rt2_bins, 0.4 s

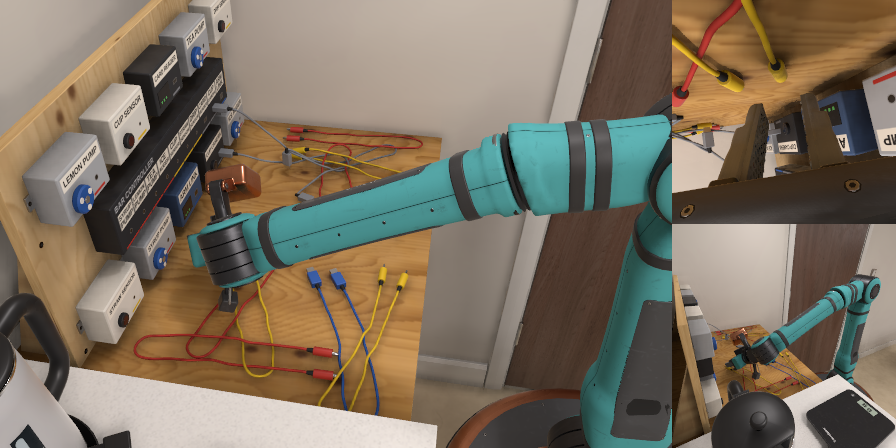R 606 -371 48, 12 -80 -59, 99 15 0, 27. Camera 555 428 738, -13 -75 -65, -98 18 -1

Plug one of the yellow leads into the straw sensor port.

0 129 127 124 128 128 128 192
